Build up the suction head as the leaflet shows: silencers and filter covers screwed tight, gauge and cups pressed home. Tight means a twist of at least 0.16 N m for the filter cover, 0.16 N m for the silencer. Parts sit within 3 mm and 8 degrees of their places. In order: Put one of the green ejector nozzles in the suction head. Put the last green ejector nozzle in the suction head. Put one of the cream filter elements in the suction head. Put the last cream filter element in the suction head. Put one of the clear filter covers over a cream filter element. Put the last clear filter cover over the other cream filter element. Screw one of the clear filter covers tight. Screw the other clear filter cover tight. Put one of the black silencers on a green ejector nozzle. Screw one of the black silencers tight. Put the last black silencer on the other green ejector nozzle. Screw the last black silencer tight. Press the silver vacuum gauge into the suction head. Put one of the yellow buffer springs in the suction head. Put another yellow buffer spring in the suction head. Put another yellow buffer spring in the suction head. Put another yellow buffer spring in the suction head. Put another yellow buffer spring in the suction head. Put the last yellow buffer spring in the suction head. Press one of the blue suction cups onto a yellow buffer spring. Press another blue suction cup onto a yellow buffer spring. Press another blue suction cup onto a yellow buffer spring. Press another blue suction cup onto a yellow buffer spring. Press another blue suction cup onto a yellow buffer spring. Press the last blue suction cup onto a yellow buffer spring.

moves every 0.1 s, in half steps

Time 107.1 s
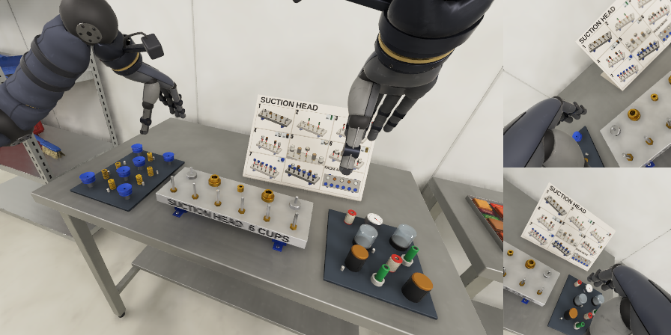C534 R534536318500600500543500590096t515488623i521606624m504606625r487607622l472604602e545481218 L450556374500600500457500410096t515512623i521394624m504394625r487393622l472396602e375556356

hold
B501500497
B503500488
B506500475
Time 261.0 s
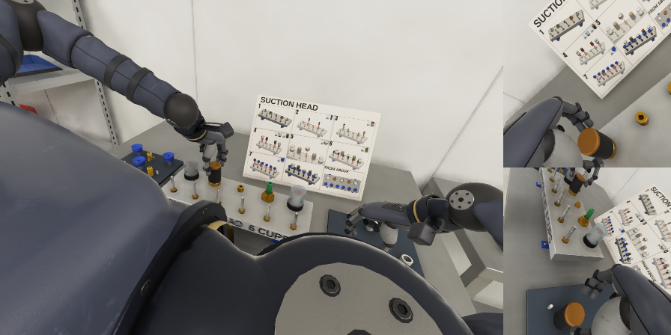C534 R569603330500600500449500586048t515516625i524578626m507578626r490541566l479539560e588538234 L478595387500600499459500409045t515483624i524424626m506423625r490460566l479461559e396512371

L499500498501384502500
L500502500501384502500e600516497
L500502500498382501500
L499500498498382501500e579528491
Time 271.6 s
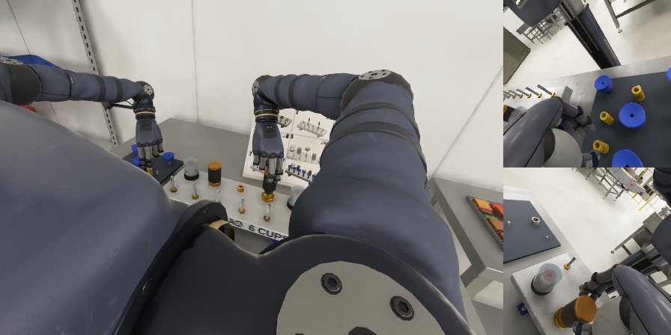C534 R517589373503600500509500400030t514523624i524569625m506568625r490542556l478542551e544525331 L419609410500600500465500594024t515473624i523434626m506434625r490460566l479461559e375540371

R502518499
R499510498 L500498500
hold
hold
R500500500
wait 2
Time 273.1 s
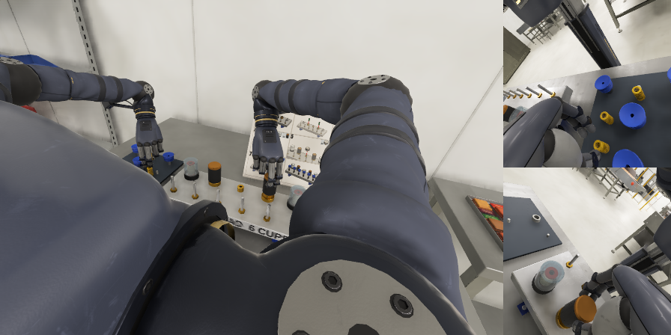C534 R518592373502600500509500400030t515523624i524569626m506568625r490543556l478542551e545527331 L419609410500600500465500594024t515473624i523434626m506434625r490460566l479461559e375540371

R502498499500500506500
R502502499e505496496
hold
R500504500
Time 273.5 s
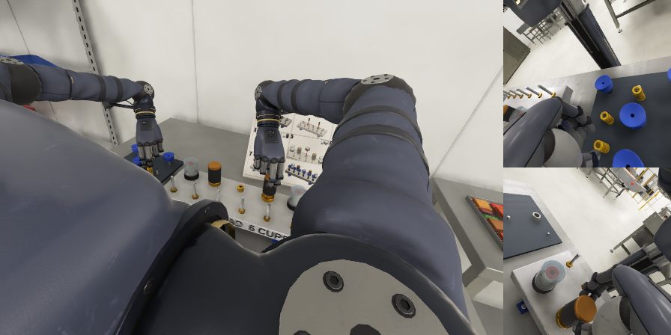C534 R518592372500600500509500400030t515524624i524569626m506568625r490543556l478542551e546526330 L419609410500600500465500594024t515473624i523434626m506434625r490460566l479461559e375540371

R500506500
R500508500
R499510498
hold
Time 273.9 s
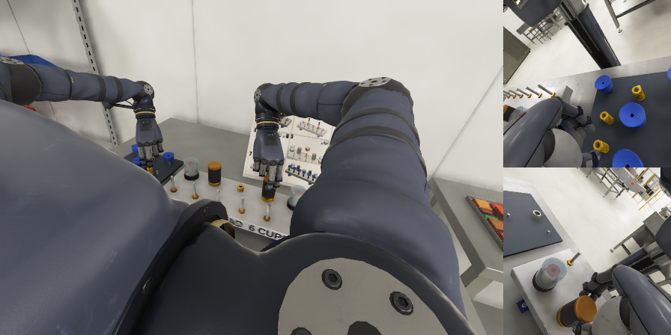C534 R518594373500600500509500400030t515523624i524569625m506568625r490543556l478542551e545527330 L419609410500600500465500594024t515473624i523434626m506434625r490460566l479461559e375540371

hold
R502502499500546500500
R502502499500592500500e538512481
R500502500500608500500
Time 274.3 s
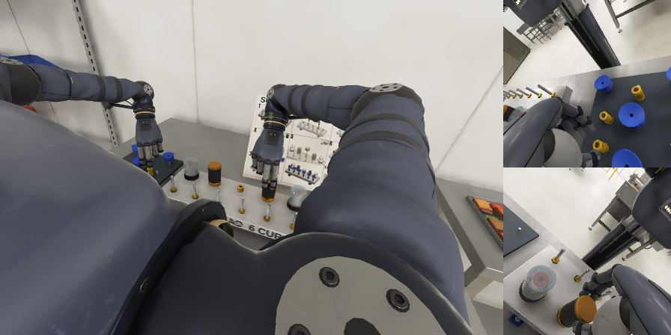C534 R518594373500600500467500406030t514523624i524568625m506567625r490543556l478542551e549529329 L419609410500600500465500594024t515473624i523434626m506434625r490460566l479461559e375540371

R500502500500610500500e564500458
R502502499501610502500
R502502499501610502500e578490435
R502502499501610502500
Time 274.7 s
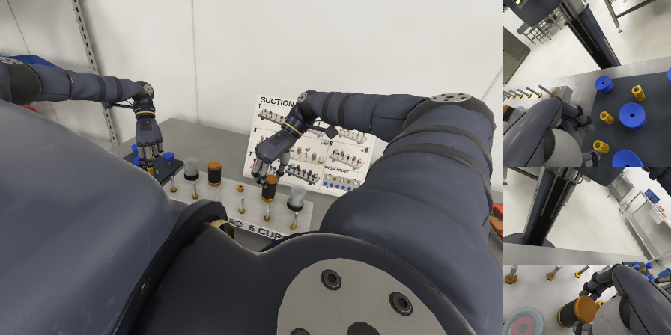C534 R518594373501600500409500460030t514523624i524568625m506567625r490543556l478542551e564528318 L419609410500600500465500594024t515473624i523434626m506434625r490460566l479461559e375540371

R502502499501610502500e568478423
R502502499500610500500
R502502499500610500500e541454432
R501502497503600501500
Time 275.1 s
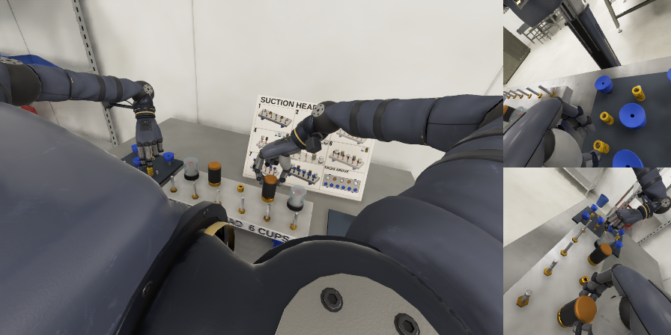C534 R518594373500600499408501538030t514524624i524569626m506568625r490543556l478542551e575521303 L419609410500600500465500593024t515473624i523434626m506434625r490460566l479461559e375540371

R501502497503590501500e494416468
R499502498500576500500
R499500498500554500500
R501500497500536500500e457434510
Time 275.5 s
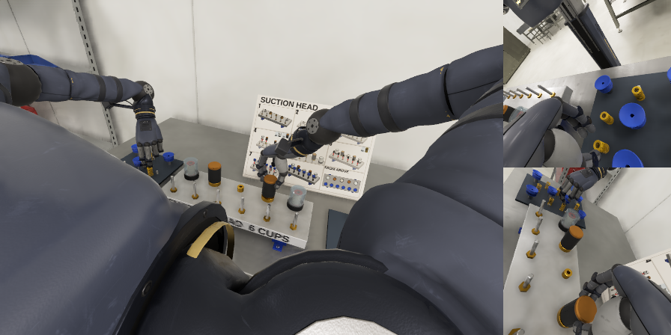C534 R518594373499600500437500577030t514523624i524569625m506568626r490543556l478542551e571503299 L419609410500600500465500594024t515473624i523434626m506434625r490460566l479461559e375540371

R501502497500530500500e471458507
R501502497499530498500e484478503
R501500497499530498500e492488501
R499502498500530500500e498498501
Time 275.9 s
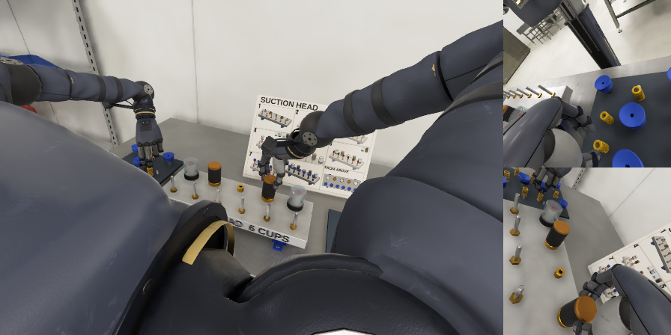C534 R518594373500600500455500589030t514524624i524569626m506568626r490543556l478542551e567497300 L419609410500600500465500594024t515473624i523434626m506434625r490460566l479461559e375540371

R499502496500536500500e518524496
R499502496498556501500e542562493
R500502500500574500500m501490496e539578504 L499500498
R502502499500588500500
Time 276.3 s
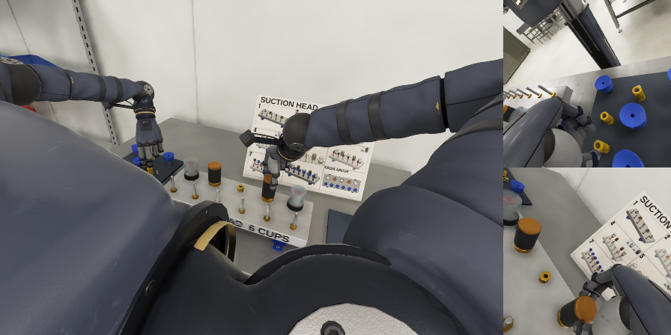C534 R518594373500600500490500600030t513524624i524569626m506568626r490543556l478542551e573507300 L419609409500600500465500594024t515473624i523434626m506434625r490460566l479461559e375540371

R500502500500600500500
R497502499499608498500e443504571
R499502498499610498500m499492497 L501500502
R498502501497610499500e427502572 L501500502
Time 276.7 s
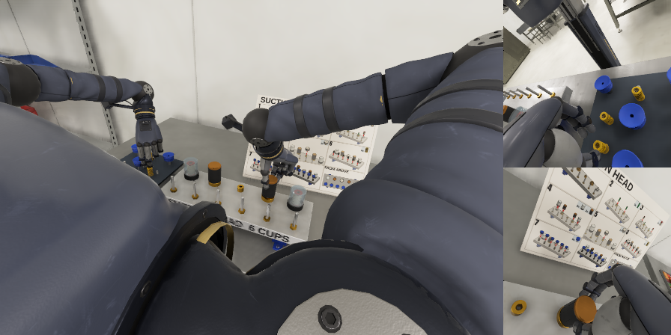C534 R518594373499600501570500571030t514523624i524569626m507568625r490543556l478542551e563510313 L419609409500600500465500594024t515473624i523434626m506434625r490460566l479461559e375540371

R498502501498612501500
R500502500497612499500e432518558
R500502500497610499500t506521494e434514549
R500502500497610499500
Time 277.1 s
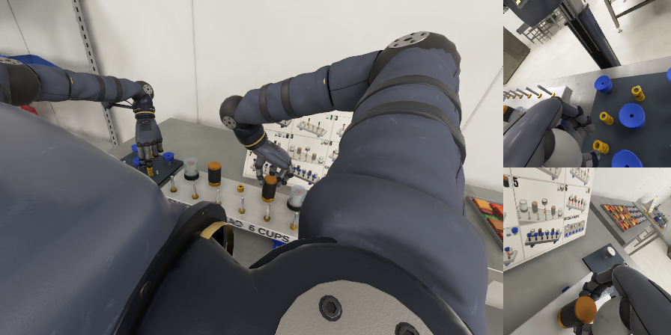C534 R518594373500600501600500507030t513523624i524568625m506568625r490543556l478542551e549513325 L419609409500600500465500594024t515473624i523434626m506434625r490460566l479461559e375540371

R500502500498610501500e456528533
R500502500498586501500t503511498i499494499m500496499
R500502500498542501500t499500500i500499500m500500501
Rt500499500i500502500m500502500 L502500499
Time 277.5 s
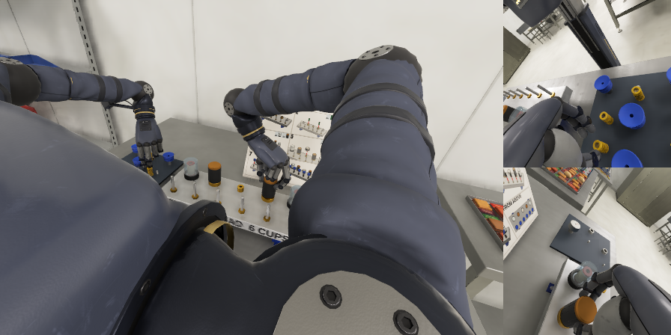C534 R518594373501600501587500450032t512522624i524569626m506569626r490543556l478542551e543517330 L419609410500600500465500594024t515473624i523434626m506434625r490460566l479461559e375540371

R499502498499502503500t500498500i500503500m500503500
Rt501497500i500504500m500504499
Rt501494500i500507500m500507500r500499502l500499501
Rt502495500i500505500r500500504l501497503
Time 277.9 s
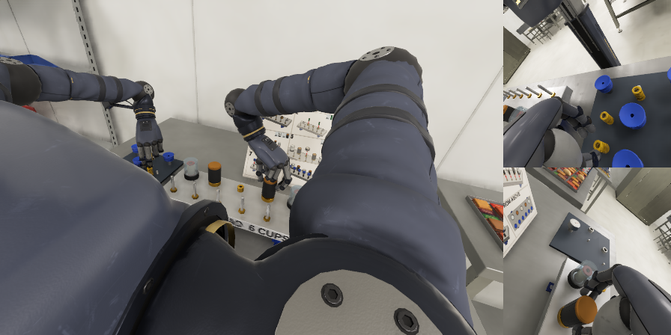C534 R518595373500600500586500450043t513517624i524575626m506575625r490543557l478541551e543518330 L419609410500600500465500594024t515473624i523434626m506434625r490460566l479461559e375540371

Rt502498500r500499504l501498505
Rr500497504
Rr500497504l500500502
Rt500501500r500499504l500500503
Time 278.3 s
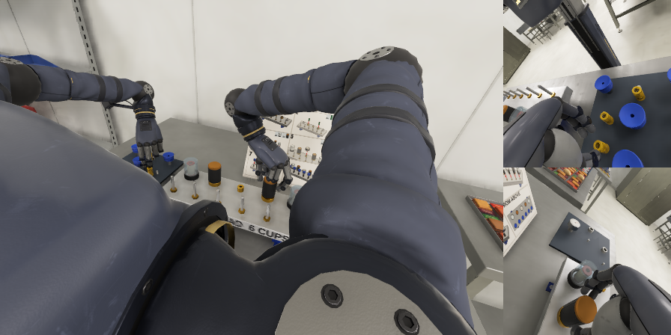C534 R518595372500600500586500450045t515516624i524576626m506577625r490540563l479539556e543518330 L419609410500600500465500594024t515473624i523434626m506434625r490460566l479461559e375540371

Rr500501503
Rr500500502l500500503
Rr500500502
hold
R500498500500474500500
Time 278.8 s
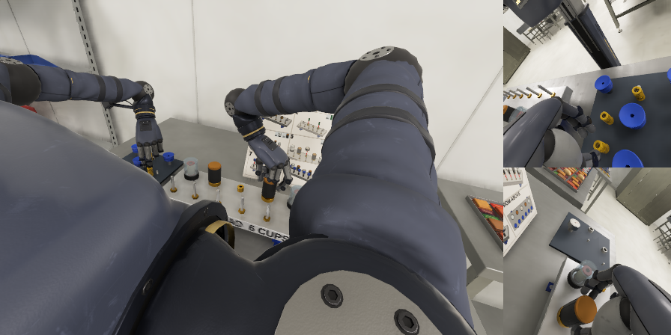C534 R518595372500600500588500452045t515517624i524576626m506577625r490540566l478539559e543518330 L419609410500600500465500594024t515473624i523434626m506434625r490460566l479461559e375540371

R500498500500426500500
R502500499502392499500e532462471
R502500499502382499500
R502498499500380500500
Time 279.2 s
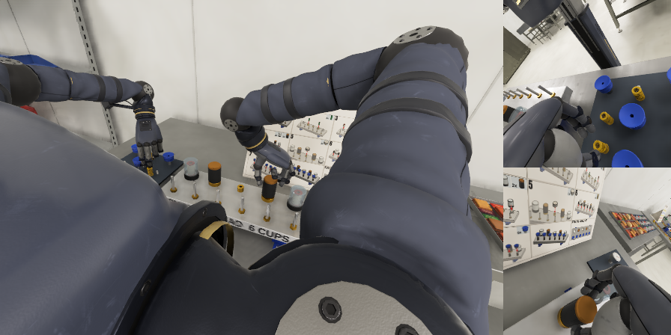C534 R518594373500600500596500528045t515517624i524577626m506577625r490540566l478539559e550511324 L419609409500600500465500594024t515473624i523434626m506434625r490460566l479461559e375540371

R502500499500380500500e568478442
R500500500500382500500
R499500498500382500500e577496425
R499500498501386502500
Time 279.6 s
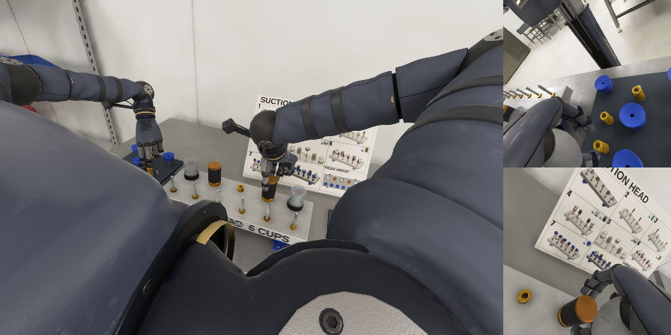C534 R518595373500600499548500588045t515517624i524577626m506577625r490540566l478539559e565508310 L419609410500600500465500594024t515473624i523434626m506434625r490460566l479461559e375540371

R500498500501394502500e557502431
R503500501501404502500
R503500501501426502500
R501500502501448502500e498476486
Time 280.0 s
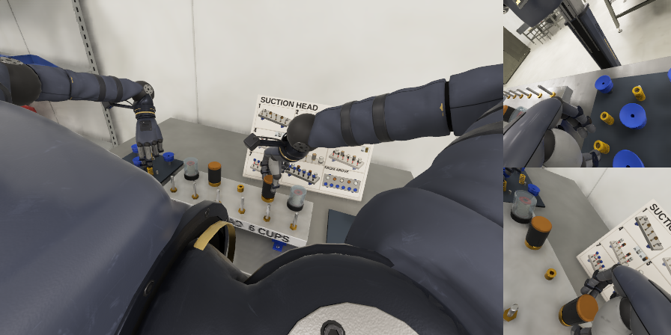C534 R518595372500600500479501598045t515517624i524577626m506577625r490540566l478539559e574508299 L419609409500600500465500594024t515473624i523434626m506434625r490460566l479461559e375540371

R501500502501458502500
R501498502500458500500
R503498501500458500500e507508496
R503500501500456500500e532554490
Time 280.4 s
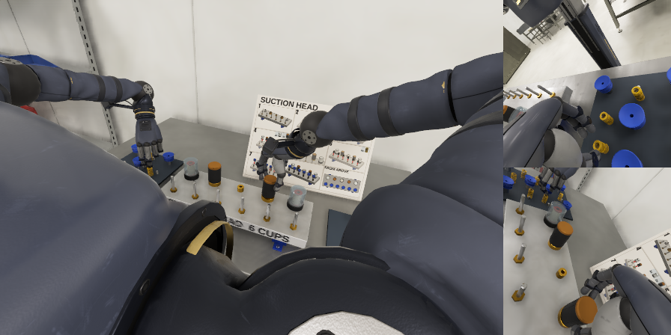C534 R517594373500600500449500586045t515517624i524577626m506577625r490540566l478539559e572505298 L419609409500600500465500594024t515473624i523434626m506434625r490460566l479461559e375540371

R502502499500450500500e544586486
R502502499500446500500
R502500499501446502500
R500498500501440502500
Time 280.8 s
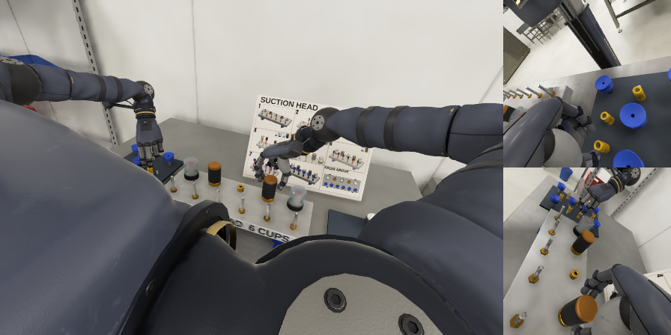C534 R518594373500600500418500557045t515517624i524577626m506577625r490540566l478539559e579521297 L419609409500600500465500594024t515473624i523434626m506434625r490460566l479461559e375540371

R500500500500424500500
R500502500500408500500e474544550
R500502500500394500500
R498500501502386499500e440522580
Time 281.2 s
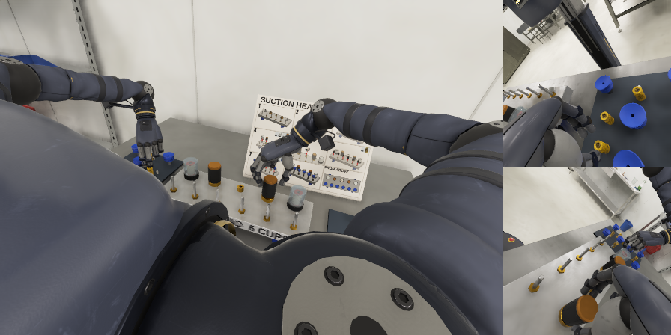C534 R518594372500600500401500489045t515517624i524577626m506577625r490540566l478539559e575532306 L419609409500600500465500594024t515473624i523434626m506434625r490460566l479461559e375540371

R498500501502382499500
R498498501499380498500e415504582
R500500500499378498500
R501498502501380497500t500502500i500497500m500498500e419494560
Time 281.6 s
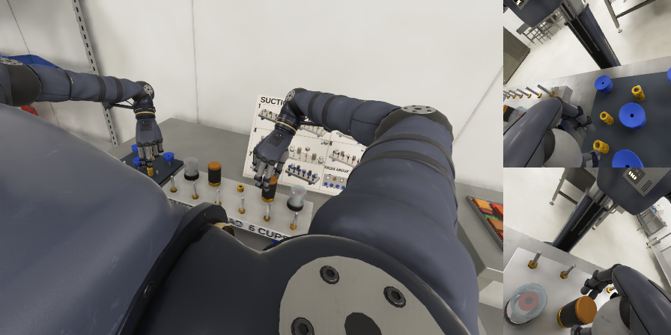C534 R518594373498600500447499415045t515517624i524576626m506577625r490540566l478539559e558534323 L419609410500600500465500594024t515473624i523434626m506434625r490460566l479461559e375540371

R500500500501416496500t500505500i500494500m500495500
R502500499501464496500t500505500i500494500m500495500
R504500499t500505500i500494500m500495500
Rt500499500i500494500m500495500
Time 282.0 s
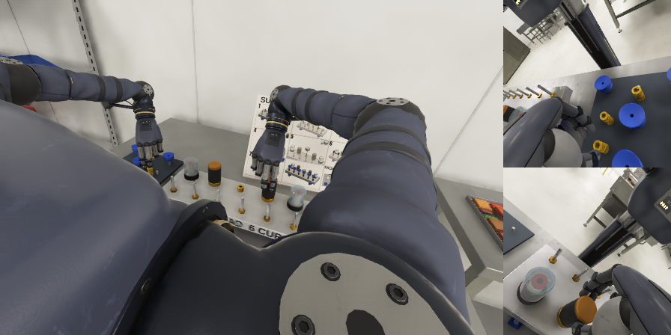C534 R518594372499600500471500404034t514521625i524569626m506571625r490540566l478539559e551533328 L419609409500600500465500594024t515473624i523434626m506434625r490460566l479461559e375540371

R500500500499500498500i500494500m500495500
Rt501503499i499498499m500499499
R501500502t501511498i499495498m500496498r500500498l501500499
Rt501519496i498492497m500493497r500500497l501500497
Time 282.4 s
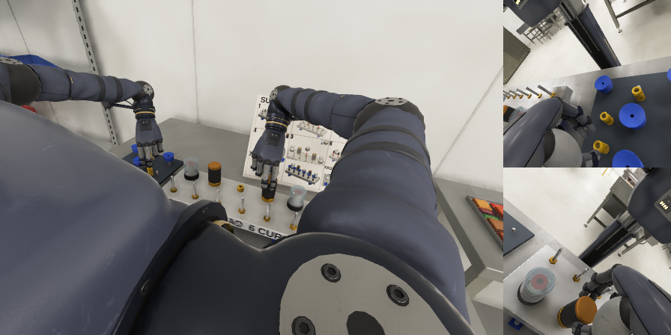C534 R518594372500600500471500404031t515522624i524568625m506569625r490540565l479539559e551533328 L419609409500600500465500594024t515473624i523434626m506434625r490460566l479461559e375540371

Rt502521495i498488497m499490497 L500500500
Rt502519496r500500497l501500497
R498500501500536500500r500500497
R498500501502584499500r500500497l500500498e552504466
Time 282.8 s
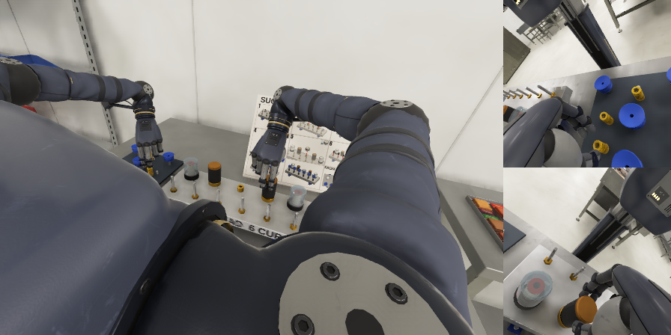C534 R518594373500600500453500412030t515523624i524568626m506568625r490540561l479539555e553534327 L419609409500600500465500594024t515473624i523434626m506434625r490460566l479461559e375540371

R500500500502612499500t501519495r500500497l500500498e573496447
R502500499501618502500
R503500501501620502500r500501497l500501498e583496420
R501500502501620502500e575480415
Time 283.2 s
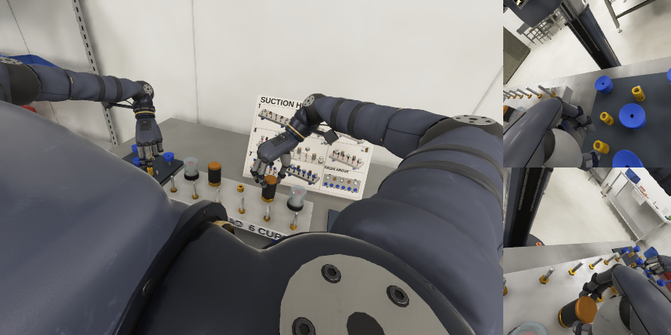C534 R518594373501600500402501480030t514523624i524568626m505569625r491541558l479540553e569533313 L419608410500600500465500593024t515473624i523434626m506434625r490460566l479461559e375540371

R502500499501616502500
R502500499500608500500r499501499l500501499
R503500501502594499500e529454446 L501498502
R502500499503574501500
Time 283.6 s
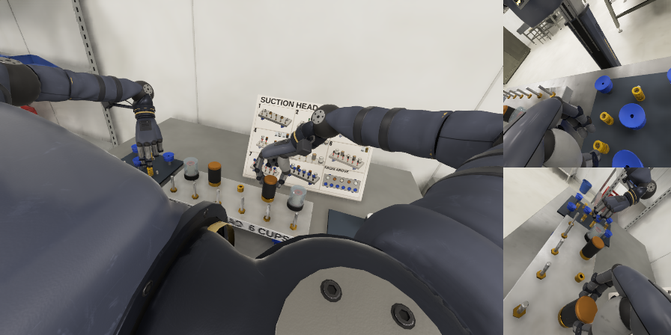C534 R518594373500600500415500552030t514523624i524567626m505569625r490542557l478541552e579526299 L419609409500600500465500593024t515473624i523434626m506434625r490460566l479461559e375540371

R502500499503558501500r500501499l500501499e497440484
R503500501500554500500
R503500501499552498500e468416506
R502500499499550498500e465426509
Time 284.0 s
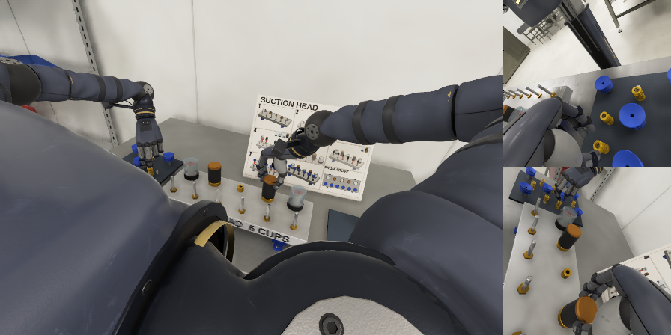C534 R518594373500600500438500578030t514523624i524567626m505569625r490542556l478542551e576511297 L419609409500600500465500594024t515473624i523434626m506434625r490460566l479461559e375540371

R501500497500548500500e480462504
R501502497500546500500e502502499
R501502497500546500500e515530499
R502502499500546500500e519544500
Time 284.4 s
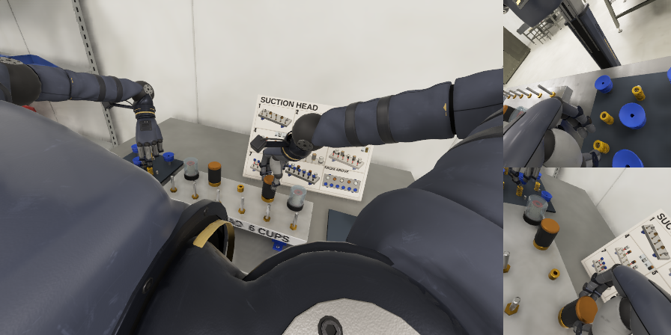C534 R517594373500600500472500596030t513524624i524567626m505569625r490542556l478542551e575509298 L419609410500600500465500594024t515473624i523434626m506434625r490460566l479461559e375540371

R502502499498558501500e514558510
R503502497497584499500 L500500500
R503502497499604498500
R501502497500614500500
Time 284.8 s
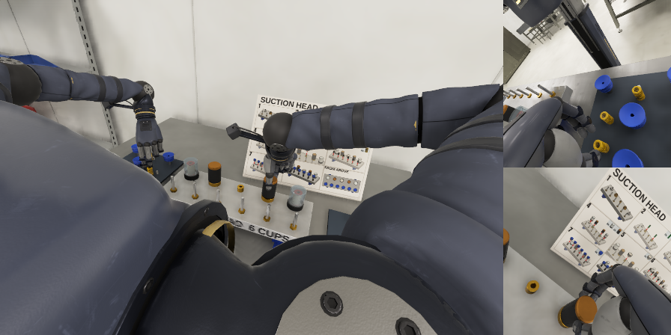C534 R518594373500600500536500593030t515524624i524568626m505569625r490542556l478542551e573517304 L419609410500600500465500594024t515473624i523434626m506434625r490460566l479461559e375540371

R501500497500620500500e434504580
R501502497497620499500
R501502497497620499500e418504573
R501500497498620501500
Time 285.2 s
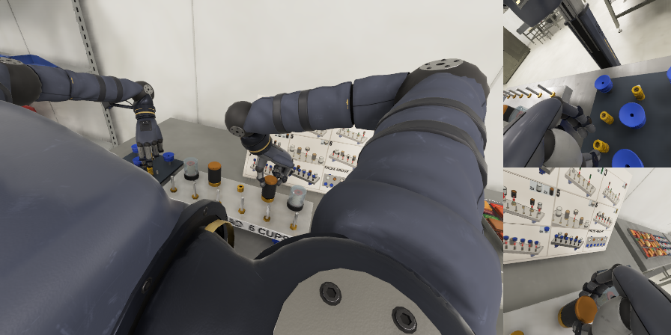C534 R518594373499600501595500530030t515523624i524568626m505568625r490542556l478542551e558519321 L419609410500600500465500594024t515473624i523434626m506434625r490460566l479461559e375540371

R501502497497620499500e431504548
R501502497497620499500e427486541
R499500498499604498500t500512497i499492498m501494498e444492529 L499498498
R499500498500560500500t500503500i500499500m500499500
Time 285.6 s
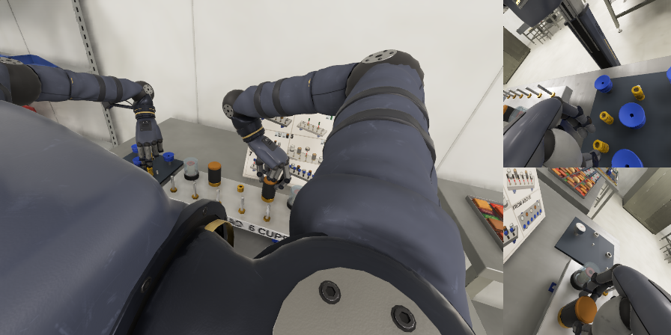C534 R518595373501600500588499452030t514523624i524567626m506568625r490542556l478542551e544518329 L419609410500600500465500594024t515473624i523434626m506434625r490460566l479461559e375540371

Rt500499500i500501500m500501500
Rt501498500i499503500m499503500
Rt501498500i499504500m500504500
R498500501t500496500i500507500m500506500r500500501l500500501
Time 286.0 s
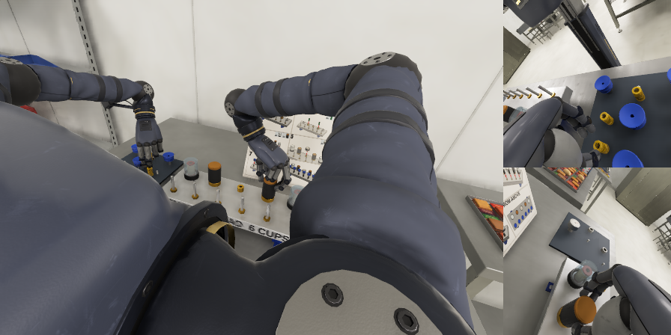C534 R518595372500600500586500450037t515520624i524571626m505572625r490542556l478542551e544519330 L419609409500600500465500594024t515473624i523434626m506434625r490460566l479461559e375540371

Rt500495500i500507500m501505500r500500503l500498504
Rt500498500m501504500r500499503l500499503
Ri500502500r500498507l501498505
Rl500500503
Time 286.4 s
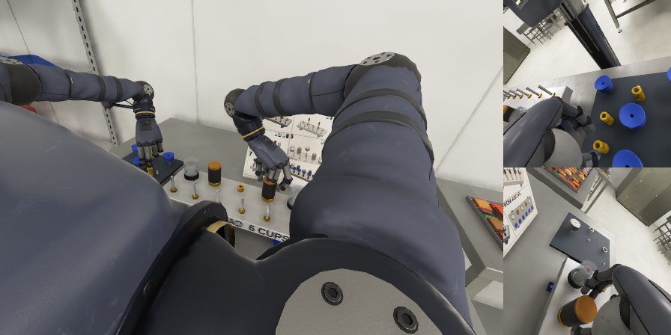C534 R518595373500600500587500450045t515517624i524577626m506577625r490540562l478540556e544519330 L419609409500600500465500594024t515473624i523434626m506434625r490460566l479461559e375540371

Rr500500504l500500503
R502500499i500499500r500500502l500500502 L502500499
Rr500500502
hold
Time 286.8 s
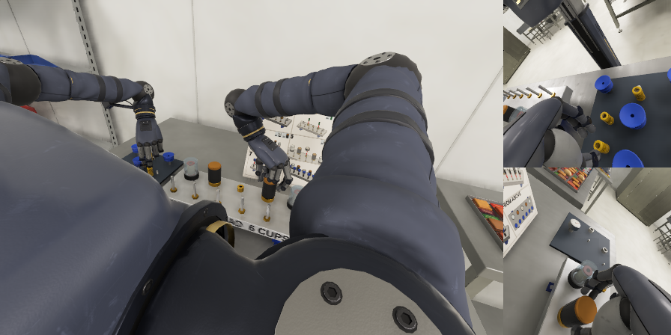C534 R518595373500600500587500450045t515517624i524576626m506577625r490540565l478540558e544519330 L419609409500600500465500594024t515473624i523434626m506434625r490460566l479461559e375540371

Rl501500501 L500500500
R500500500500486500500
R500500500500442500500l501499501
R500500500502400499500e530468476
